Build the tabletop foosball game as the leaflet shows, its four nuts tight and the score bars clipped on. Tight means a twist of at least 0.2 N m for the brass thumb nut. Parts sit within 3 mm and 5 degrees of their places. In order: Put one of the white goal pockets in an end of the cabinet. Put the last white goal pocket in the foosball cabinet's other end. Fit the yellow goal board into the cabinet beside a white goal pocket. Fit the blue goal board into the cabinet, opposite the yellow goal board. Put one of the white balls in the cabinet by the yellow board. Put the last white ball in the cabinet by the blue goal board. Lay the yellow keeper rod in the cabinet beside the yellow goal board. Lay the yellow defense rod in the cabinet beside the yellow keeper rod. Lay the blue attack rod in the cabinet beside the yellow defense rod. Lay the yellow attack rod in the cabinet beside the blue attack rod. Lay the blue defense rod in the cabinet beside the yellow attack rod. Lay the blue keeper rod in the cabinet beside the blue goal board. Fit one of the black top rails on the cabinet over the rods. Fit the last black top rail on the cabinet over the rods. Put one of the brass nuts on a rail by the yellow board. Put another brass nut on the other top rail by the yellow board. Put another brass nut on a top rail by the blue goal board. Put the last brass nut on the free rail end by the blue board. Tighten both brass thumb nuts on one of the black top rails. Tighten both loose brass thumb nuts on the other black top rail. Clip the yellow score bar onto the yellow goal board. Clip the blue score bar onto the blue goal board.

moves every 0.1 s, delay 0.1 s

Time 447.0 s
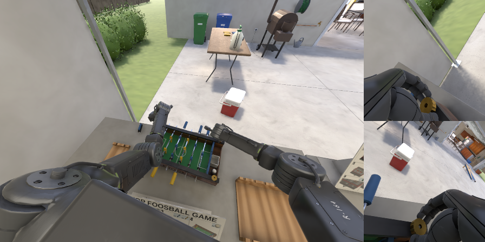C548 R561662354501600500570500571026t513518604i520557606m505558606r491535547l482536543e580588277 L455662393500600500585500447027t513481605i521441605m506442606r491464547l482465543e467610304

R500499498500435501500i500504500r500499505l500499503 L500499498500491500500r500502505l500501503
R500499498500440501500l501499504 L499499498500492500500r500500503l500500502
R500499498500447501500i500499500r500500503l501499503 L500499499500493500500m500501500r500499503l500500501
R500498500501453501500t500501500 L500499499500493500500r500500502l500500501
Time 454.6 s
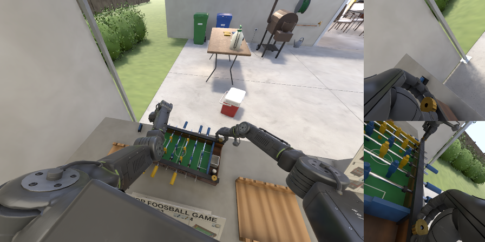C548 R560663354500600500429500570022t512519605i520553605m505554605r492534556l482533549e587587273 L455662393500600499591500459020t513478605i520445605m505445605r492466555l482467550e468606308

R500499497500539500500t500505499i499499500m500499500 L500499498501508500500t500489497i499507498m500506498l501500498
R500499496500540501500t501510498i499497499m500496499r500500499e509479504 L500499497501509500500r500500498l501500498
R500500496500542501500t501515496i498494497m500493497r500500497l501500498e504493501 L500499497500509500500i499508498r500500498l500500498
R500499496501549501500t502515496i498492497m500491497e500510496 L500499498500509500500t499488497r500500498l500500498
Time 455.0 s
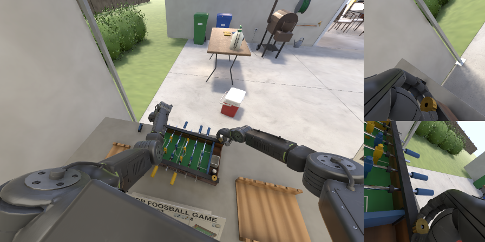C548 R560663354501600499464501593019t512523604i520553606m505555605r492534555l482533549e592581273 L455663393500600500587500450019t514477604i520446605m505446605r492466552l483467547e467609305

R501499497501557500500t502513496e491520497 L500498498500510500500r500500498l500500498
R501498498502564500500t503511497m499489496r500500498l500500498 L500498498500510500500t499486496i499509498m500507498r500500498
R502498499502568499500i499491497r500500498 L500499498500511500500t499489497i499507498m500505498r500500498l500500498
R502498498502569499500t502511497r500500498l500500498e457520515 L500499498500511500500r499499498l500499498
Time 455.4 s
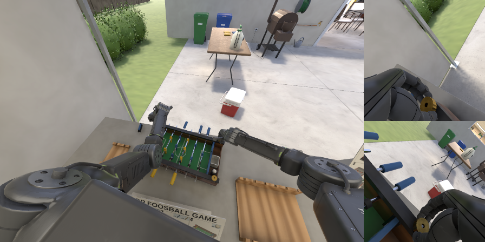C548 R560663354500600499524501597018t513524604i520554605m505556606r492533552l482533547e591584272 L455662392500600500581500441018t513477604i521446606m505446605r492466549l482467545e466611302

R502498497501570499500 L500499498500511500500
R502498496500569499500i498493498r500500498l501501498 L500498498500510500500t500490497
R502498495499563499500m500492497r500500498 L500498498500509500500t500489497r500499499l500499499
R501499494499544499500t504510498i498496499m500495498r500500498l500501498 Lt500487496i498508498m500506498
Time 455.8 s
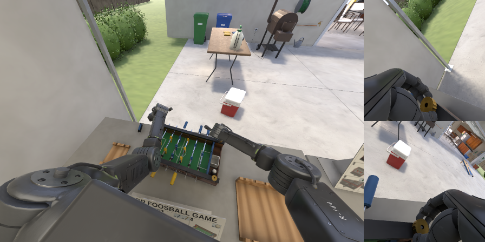C548 R561663354499600500585500553017t510522604i521552605m505553605r492533550l482534545e576590277 L455662392500600499573500432019t513477604i521446605m505446605r491466548l482466543e465613300

Rt506513497i499495499r500501498 L500498497500504500500t500486496r500499499
Rt507514496i499493498m500496498 Lt500485496i498509498r500499500
Rt507514496m500495498l500501499 Li498509497m499507498
R501499498500499500500i498491497r499501499 L501498498500499500500t499486496i498510497
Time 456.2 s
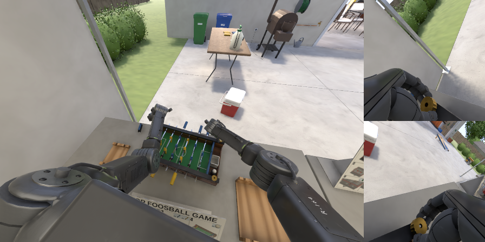C548 R561663354500600500596500527017t510523604i521553606m505552604r492534548l482534543e564591280 L455662392500600499570500428018t513477604i520446606m506446605r492464547l482465543e464614299

hold
Rr500501499
L500499498500500500500
hold
Rt505509498i499495498m500497499 L500498498500499500500t500492498i499506498m500504498
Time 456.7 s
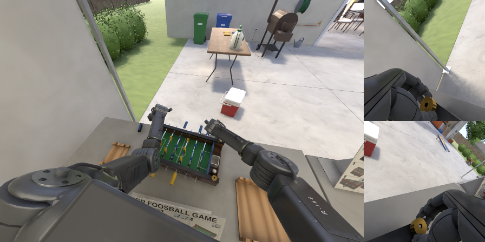C548 R561663354500600500596500528017t510523604i521553605m505552604r492535547l482535542e564591280 L455662392500600499570500429018t513476604i520446606m505446605r492464547l482465543e464614299

R500498498501498500500t501501500i500499500m500499500 L500498498501497500500t500499500i500501500m500501500
R500497498501493501500t500499500i500501500m500501500 L500497498501493500500t500501500i500499500m500499500
R501497498500486501500t500499500i500502500m500502500 L500497498501486500500t500501500i500498500m500498500
R501497498500474501500t500498500i500502500m500502500 L500496498500481500500t500501500i500498500m500498500
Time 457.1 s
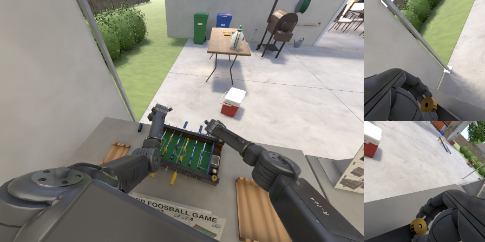C548 R561663354500600500595500532020t509522604i521554606m505553605r492535547l482535542e566591280 L455662392500600500573500432021t513479605i521444606m505445606r492464547l482465543e465614300

R501498498500457500500t500497500i500502500m500503500 L501496498500479500500t500502500i500497500m500497500
R500499498500442500500t501493500i499508500m500508500r500499501l500499502e554492481 L501497498500480500500t500507500i500492500m500492500r500500501l500500501
R500500497500433500500t502494500i499509500m500509500r500499505 L501498498500481500500t500508500i499492500m500492500r500501503l500501503
R499501497500429501500t503495500r500499504l500498505 L501500498500482500500t500505500r500503504l500502505
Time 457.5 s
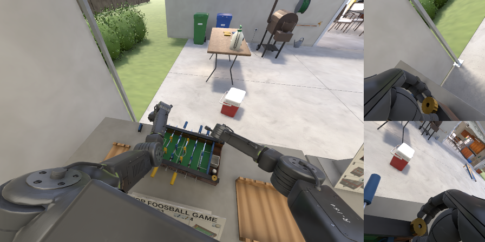C548 R561662354500600500570500572030t510517604i521560606m505559605r492535547l482535543e578591276 L455662392500600500587500450031t513483605i521439606m505440606r492464548l482465543e467610304

R499502497500428501500l500499503e537480487 L501501498500483500500r500501505l500501503
R499501498500436501500r499501503 L501501498500485500500m501499500
R501499499501457501500m500501501r500500503l500500501 L500500498500490500500r500499503l501500501
Rr500500503l500500501 Lr500500502
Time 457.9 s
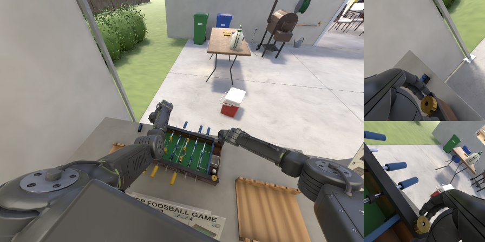C548 R560664353501600498501502600038t512514604i520565606m505564605r492534552l482533547e591585272 L455662392500600500595500467038t513486605i520435606m505435606r492466553l482467547e468605309

Rm500501500l500500501 Lr500500502l500500501
Rr500500502l500500501 Ll500500501
Rl501499502 Lr500500501l500500501
Rt500501500i500498500m500498500 Lt500498500i500504500m500502500l500500502
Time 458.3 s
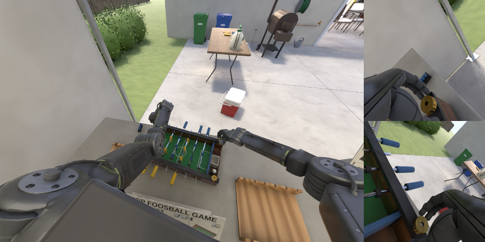C548 R561663354500600499489501599039t512514604i520565606m505565605r492534555l481533548e593583271 L455662392500600500595500470038t513486605i520435606m506435606r492466555l482467548e468604310

R499499500500501500500t500505500i500495500m500495500 L500499499500501500500t500495500i500507500m500506500
R498499501501502500500i500495500l500500501 L499499500500502500500t500495500
R498499501501503500500t500504500i500494500m500495500 L499499500500503500500t500495500i500507500m500506500
R498499500500504500500t500504500i500494500m500495500 L500499499500504500500t500495500i500507500m500506500
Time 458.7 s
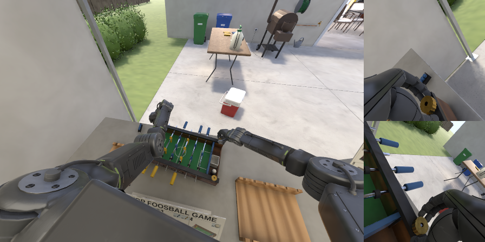C548 R561663354500600500490500600030t512518604i520560606m505560605r492534556l482532550e593583271 L455662392500600500595500469028t513482605i520441606m506441606r492466555l482467550e468604310

R499499499500504500500i500494500m500495500 L500499498500504500500t500495500i500507500m500506500
R500498499500504500500t500503500i500494500m500495500 L500499497500504500500t500495500i500506500m500506500
R500499499500504500500t500504500i500494500m500495500 L500499497500504500500t500499499i500504498m500502499
R501499498500504500500i500499499m501500500 L500499497500504500500t500493498i499507498m499504498r500500499
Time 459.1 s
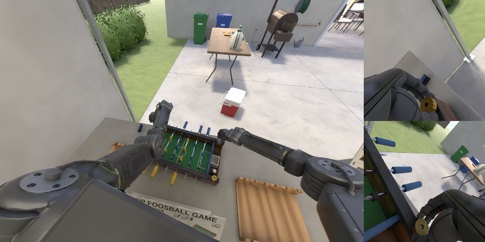C548 R560663355500600500495500600021t513521604i520554606m505555605r492534556l482532550e592584271 L455662392500600500594500465020t513479605i520446607m506445606r492466555l482467550e468605309

R500500498500504500500t500502500i499497499m500499499 L500499497500506500500t500487496i499509497m499506497r500500497l501500498
Rt501508498i499495498m500496498r500500498l500501499 L500499498500509500500t500484496i498511497m499507497
R500500498t501513496i498492497m499493497l501500498 L500499498500522500500m500507497
R500500498500501500500t502514496i499491497m499493497r500500497 L500499498500537500500t500485496r500500498l500500498
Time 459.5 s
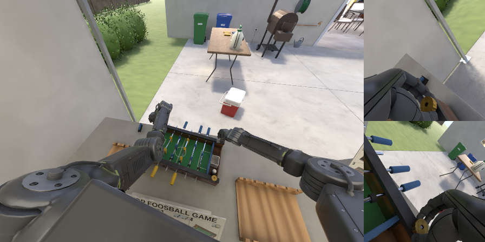C548 R560663354500600500499500600019t512522604i520553605m505555605r492534555l482533550e592584271 L455663392500600500591500458018t514477604i520446606m505446605r492466553l482467548e468607307

Rt502514496m500492497l501500498 L500499497501536500500r500500498
Rr500500498l501500498 L500498497501524500500r500500498l500500498
R501499498i498492498r500500498
Rr500500498l500500498 L500499498r500500498l501499498
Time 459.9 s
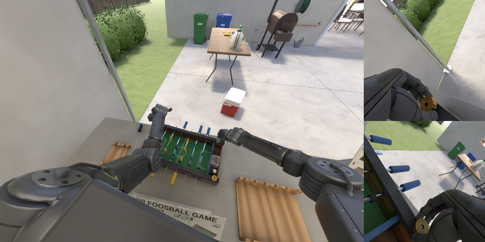C548 R560663354500600499499501600018t512523604i521552605m506554605r492534552l483533547e592585271 L455663392500600500571500430018t514477604i520446606m505446605r492466551l482467546e465614299

hold
Rr500500498l500500498
Lt499491498i499507498m500504499
Rr500500498l500501498 L500498498500497500500t500499500i500501500m500501500l500500501
L500498498500493500500t500501500i500499500m500499500r500500501
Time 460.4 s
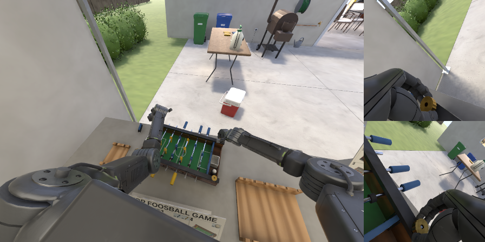C548 R560663354500600499499501600018t513523604i520552605m506554605r492534550l483533545e592585271 L455663392500600500570500429019t514477605i520446606m505446605r492466549l483466545e465614299

L500498498500486500500t500501500i500498500m500498500
Rr499501499l500501499 L501499498500477500500t500502500i499498500
L500500498500465500500t500502500i499498500m500498500
L500500499500462501500t500507500i499491499m500493500r500500502l500501501
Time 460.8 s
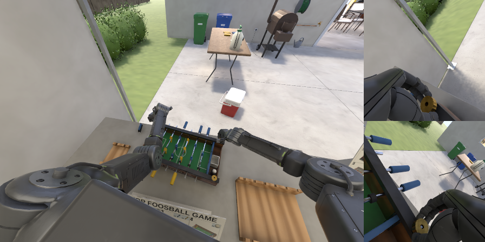C548 R561663355500600500499500600018t513523604i520552606m506554605r492534548l482534543e592585271 L455663392501600500582500442023t514479605i520443607m505443606r492466550l482466545e466612301

L500498499500471501500t499507500i500489499m500492500r500500503l500501502
Rr500501499 Lt499505500i500492499l500501502
Li500498500r499500503l500501502
hold
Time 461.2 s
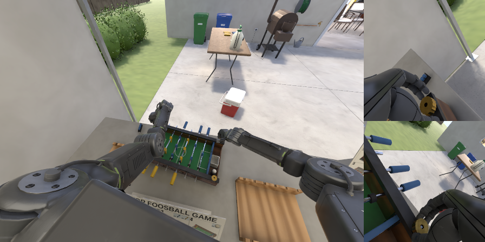C548 R560663354500600500499500600018t513523604i520552606m506554605r491535547l482535543e592585271 L455663392500600500595500469039t513486605i520433605m505436606r492466553l482467547e468604310

Li500502500r500500502l500500501
L501499498l500500501
hold
Lt500495500i500505500m500505500l500500501
L500499498500502500500i500505500m500506500
L500498498500503500500t500495500i500506500m500506500
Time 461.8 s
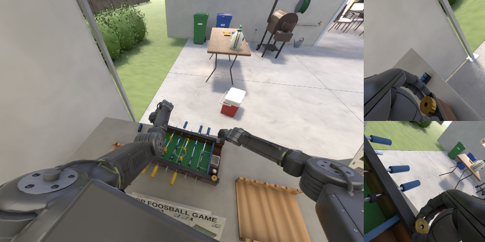C548 R561663354500600500499500600018t513523604i520552606m506554605r491536547l482535543e592585271 L455663392500600500595500470034t513484605i520438606m505438606r492466555l482467549e468603310

L500498498500504500500t500495500i500506500m500506500
L501498498500504500500t500495500i500506500m500506500
L501499498500504500500t500495500i500506500m500506500
L501499498500504500500t500495500i500502500
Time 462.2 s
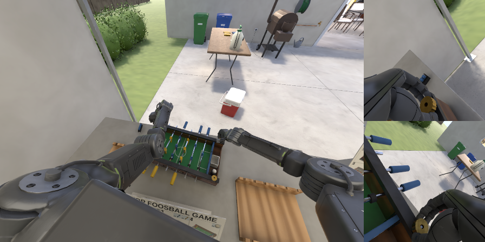C548 R561663354500600500499500600018t513523604i520552606m506554605r491536547l482535543e592585271 L455663392500600500594500466022t513478605i520444606m505444606r492466555l482467550e468605309

L501499498500504500500t500498499i500503499m500503499
L501499498500505500500t500492497i499505498m500505497r500500499l501500499
L501499498501506500500t501487495i499509497m500508496r500500497l501500498
L501499498501514500500t501485495
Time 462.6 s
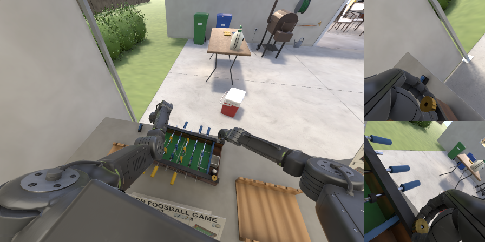C548 R561663354500600500499500600018t513523604i520552605m506554605r491536547l482535543e592585271 L455663392500600499592500461019t513477604i520445605m505446606r492466555l482467549e468606308

L501499498500530500500t501486496l501500498
L501498498500538500500r500500498l501500498
L501498498501531500500r500500498
L501498498501517500500i499509498r500500498l500500498
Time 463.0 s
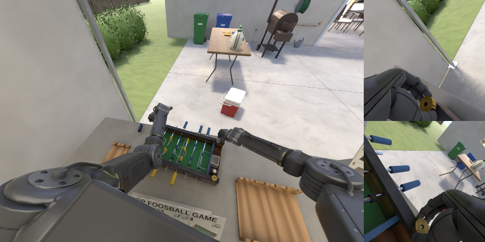C548 R561663354500600500499500600018t513523604i520552605m506554605r491536547l482535543e592585271 L455663392500600499576500436018t513476604i520445605m506446605r492466552l483467547e467612302

hold
Lr500500498l500500498
hold
Lt501489497i498508497m499507497
L501498499500498500500t500495499i499503499m500503499
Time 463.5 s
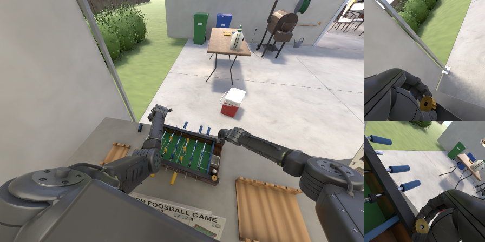C548 R561663354500600499499501600018t513523604i520552605m506554605r491536547l482535543e592585271 L455663392500600500570500428018t513476604i521445606m506446605r492466549l483467544e465614299

L501498499500495500500t500501500i500499500m500499500r500500501l500500501
L501497499500489500500t500501500
L501497499500482500500t500502500i500498500m500498500
L501498499500470500500t500502500i500498500m500498500
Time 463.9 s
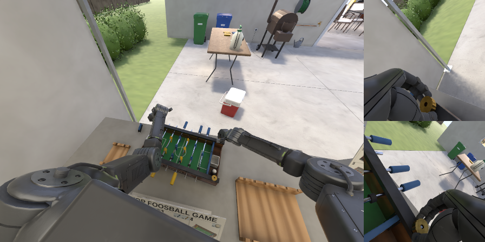C548 R561663355500600500499500600018t513523604i520552606m506554605r491536547l482535543e592585271 L455663392500600500575500433022t513478604i521443606m505444606r492466550l482467545e466614300

L501499498500461500500t500504500i500495500m500495500
L500499498500465501500t500508500i500492500m500492500r500500503l500500502
Lt500506500l500500503
Lr500500503
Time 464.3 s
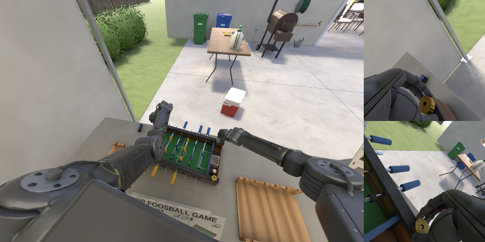C548 R560663354500600500499500600018t513523604i520552606m506554605r491536547l482535543e592585271 L455663392500600500594500465034t513483604i521437606m505437606r492467551l482467546e468606308

Li499499499r499500503
Li499500500l500500502
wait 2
Li500501500l500500501
L501499498
hold
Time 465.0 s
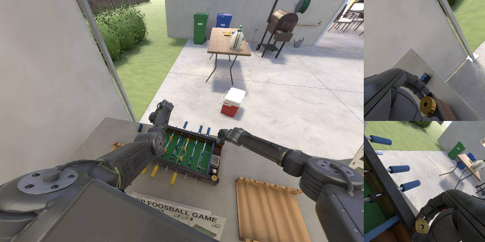C548 R560663354500600500499500600018t513523604i520552606m506554605r491536547l482535543e592585271 L455663392500600500595500469038t513486604i520435606m505435606r491467555l482467550e469603310

hold
L501498498
Rt503514496r500501500
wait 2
L500498498500501500500t500496501i500505500m500505500
L500498498500502500500m500506500
L500498498500503500500t500495500i500506500m500506500
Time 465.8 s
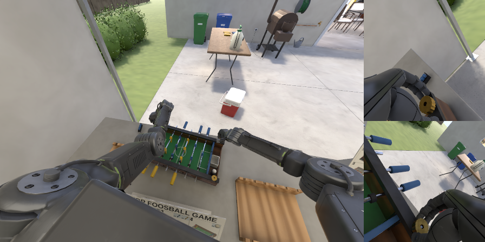C548 R560663354500600500499500600018t513523604i520552606m506554605r492536547l482535543e592585271 L455663392500600500595500469034t513484605i520438606m505437606r491467555l482467550e469603310

L500498498500504500500t500494500i500506500m500506500
L500498498501504500500t500495500i500506500m500506500
L500499498500504500500t500495500i500506500m500506500
L500499498500504500500t500495499i500501499m500501499
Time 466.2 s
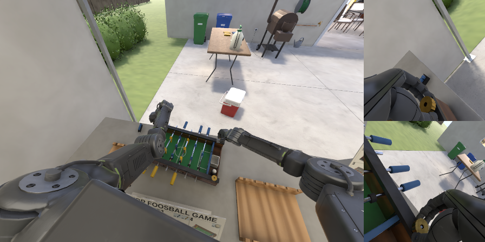C548 R561663354500600500499500600018t513523604i520552606m506554605r492536547l482535543e592585271 L455663393500600500594500465022t513478605i520444606m505444606r491467555l482467550e469604309

L501499498500504500500t500498499i500502499m500503498
L501498498500506500500t500493498i499505499m500505498l501500499
L501498498501510500500t501488496i499508498m500508497r500500498l501500498
L500498498500525500500t501485496i499510498m499510497
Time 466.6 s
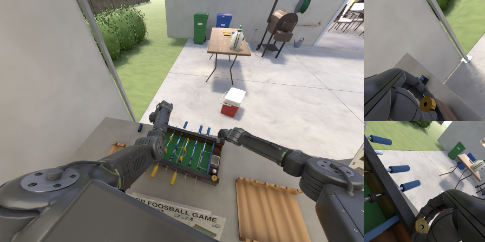C548 R561663354500600499499501600018t513523604i520552606m506554605r492536547l482535543e592585271 L455663392500600500592500460019t513477604i520445606m505444606r491467555l482467550e469606308

L500498498500538500500i499509497r500500497l501500498
L500498498500534500500l501500498
L500498498501521500500t500486496r500500498
Lr500500498l500500498
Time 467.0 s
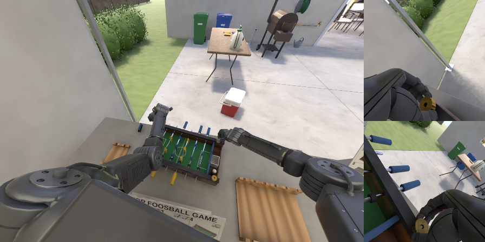C548 R561663354500600499499501600018t513523604i520552606m506554605r492536547l482535543e592585271 L455663392500600499573500432018t514476604i520446605m504445606r491467552l483467547e467613301

hold
Lt499486496r500500498l500500498
hold
L501498498500499500500t499493498i499504499m500504498
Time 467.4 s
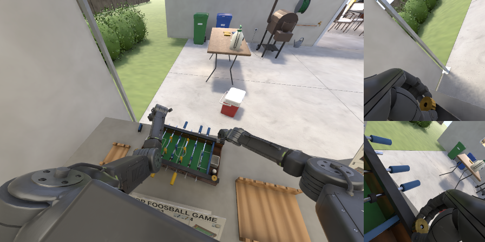C548 R561663354500600499499501600018t513523604i520552606m506554605r492536547l482535543e592585271 L455663392500600500570500429018t514476604i520446605m504446606r492467550l482467545e466614299

L501498498500497500500t501500500i500500501m500501500r500500501l500500501
L500498498500492500500t500501500i500499500m500499500
L500498498500485500500t500502500i500499500m500499500
L500498498500474500500t500502500i500498499m500498500
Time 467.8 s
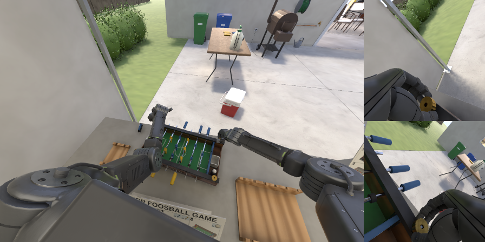C548 R561663354500600500499500600018t513523604i520552606m506554605r492536547l482535543e592585271 L455663392500600500574500432021t514478605i520444606m504444606r492467551l482467545e466614300

L501499498500463500500t500502500i500497500m500497500
L501499498500463500500t500508500i500491500m500492500r500500501l500500501
L501498498500474501500t499507500m500493499r500500502l500500502
L500498498i500495500m501495499l500500503
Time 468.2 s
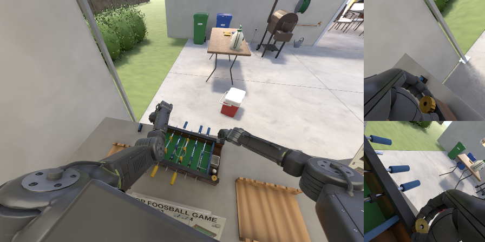C548 R560663354500600500499500600018t513523604i520552606m506554605r492536547l482535543e592585271 L455663392500600500593499463032t514482605i520438606m504438606r492467551l482467546e469607307

Rt501514496m499493498 Lr500500502
hold
Lr500500502l501500502
Lt500496500i500504500m500503500r500499502
L500498498500502500500t500494500i500506500m500505500
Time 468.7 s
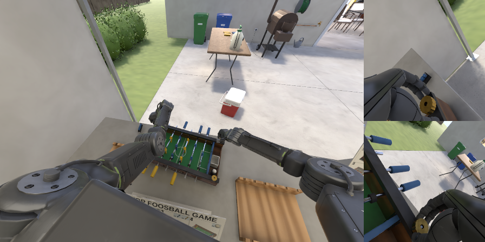C548 R561663354500600500499500600018t513523604i520552606m505554605r492536547l482535543e592585271 L455663392500600500595500470038t513486605i520435606m505435605r492467554l482467549e469603310

L500498498500503500500i500506500
L500499498500504500500t500495500i500506500m500505500
L500499498501503500500t500496500i500506500m500505500
L501499498500504500500t500496500i500506500m500505500
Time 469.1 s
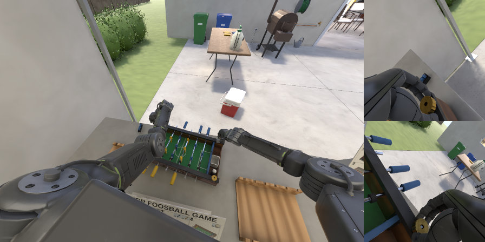C548 R561663354500600500499500600018t513523604i520552606m505554605r492536547l482535543e592585271 L455663392500600500594500467026t513480605i520442606m505441605r492466555l482467550e469604309

L501499498500504500500t500496500i500502499m500505500
L502499499500504500500t500495500m500503500
L502499499500504500500t500495499i499506499m500502499
L501499499501506500500t500490497i499509498m500504498r500500498l500500498
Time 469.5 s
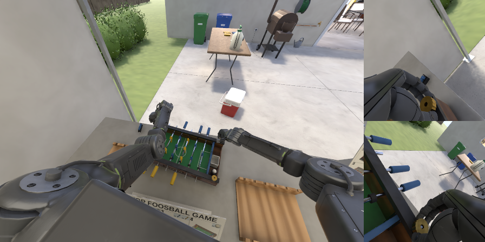C548 R561663354500600500499500600018t513523604i520552606m505554605r492536547l482535543e592585271 L455663392500600500593500463021t513477605i521444606m505444606r492466555l482467550e469605308

L501499498501511500500t501486495i498512497m500507497
L500499498500525500500m500508497r500500497l501500498
L500498498500538500500t502489497i498509498m500506498l501500498
L500498499500534500500r500500498
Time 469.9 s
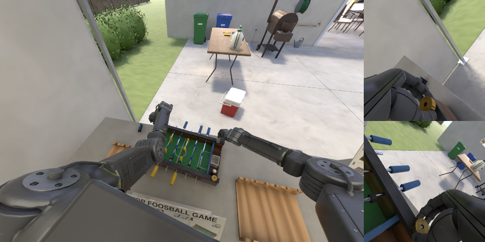C548 R561663354500600500499500600018t513523604i520552606m505554605r492536547l482535543e592585271 L455663393500600500588500452018t513476604i520445606m505445605r492466553l482467548e469608305

L500498499501521500500t501487496i498510497m500507497r500500498l500500498
Lr500500498l500500498
Lr500500498
L501498498t501486496m500506498r500500498l500500498
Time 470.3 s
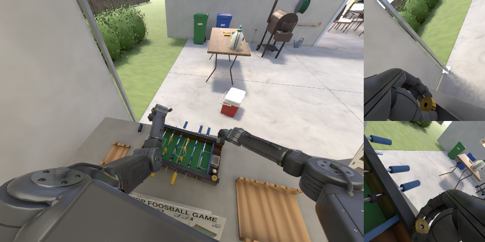C548 R561663355500600500499500600018t513523604i520552606m505554605r492536547l482535543e592585271 L455663393500600500570500429018t513476604i520446606m505445605r492466551l483467546e466614299

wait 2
Lr500499499l500499499
L501498498500499500500t500493498i499504499m500503499
L501497498500497500500t500501500i500501500m500501500r500500501l500500501
L501497498500492500500i500499500m500499500r500501501l500501501
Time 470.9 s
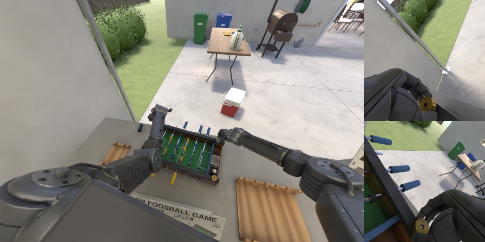C548 R561663354500600500499500600018t513523604i520552606m505554605r492536547l482535543e592585271 L455663393500600500570500429019t513476604i520446606m505445605r492466548l482466544e466614299

L501497498500484500500t500502500i500499500m500498500
L501497498500474500500t500502500i500498500m500498500
L501498499500463500500t500503500i500498500m500497500
L501499499500463500500t500508500i499490499m500492500r500500502l500500501
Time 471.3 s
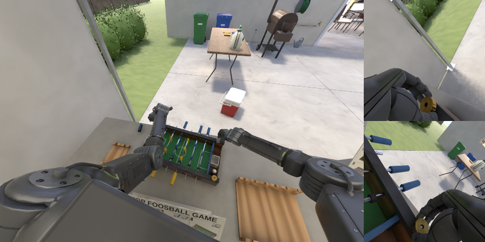C548 R561663354500600500499500600018t513523604i520552606m505554605r492536547l482535543e592585271 L455662392500600500580500440023t513479604i520443606m505443605r492467549l482467545e468612302

L500498499500474501500t500506500i499492499m500493500r500500503
L500498498t500505500l500499503
Li500499500l500500503
Lr500500502
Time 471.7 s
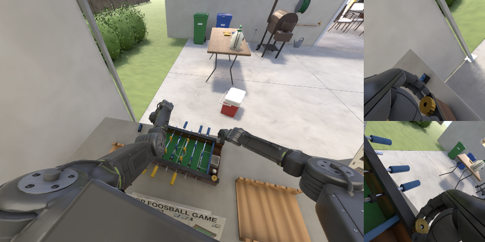C548 R560663354500600500499500600018t513523604i520552606m505554605r492536547l482535543e592585271 L455663393500600500595500469037t513485604i520435605m505436605r492467552l482467546e469603310

hold
Lt500496500i500503500m500503500r499499503l501500502
L500498498500502500500t500495500i500505500m500505500
L500498498500503500500t500495500i500505500m500505500
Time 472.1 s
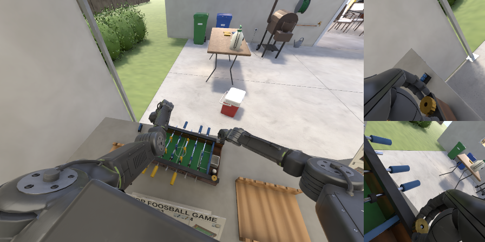C548 R561663354500600500499500600018t513523604i520552606m505554605r492536547l482535543e592585271 L455663393500600500595500469035t513484604i520436605m505437605r492466555l482467549e469603310

L500499498500504500500t500496500i500505500m500505500
L500499498500504500500t500496500i500505500m500505500
L500500498500504500500t500496500i500505500m500505500
L500500498500504500500t500496500i500505500m500505500
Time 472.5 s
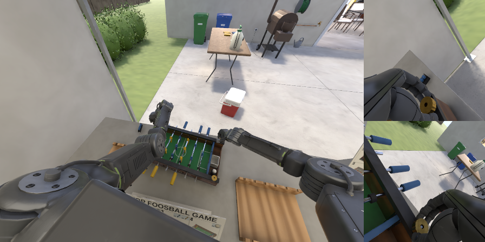C548 R561663354500600500499500600018t513523604i520552606m505554605r492536547l482535543e592585271 L455662393500600500594500466025t513480605i520442605m505442605r491466556l482467550e469604309

Lt500496500i500506500m500503500
L500499498500504500500t500497499i500502499m500502499
L500499498500506500500t500491498i499504499m500504498r500500498l500500499
L500499498500511500500t501486496i499506498m500506497l500500498
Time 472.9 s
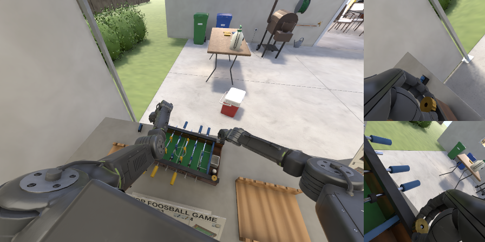C548 R561663354500600500499500600018t513523604i520552606m505554605r492536547l482535543e592585271 L455663393500600500592500462020t513478605i520445606m505445606r491466556l482467550e469605308

L500499498501525500500t501485496i499507498m500507498r500500497
L500498498501538500500t500485495i499508497m500508497l501500498
L500498498501534500500r500500498l501500498
Li499508498r500500498
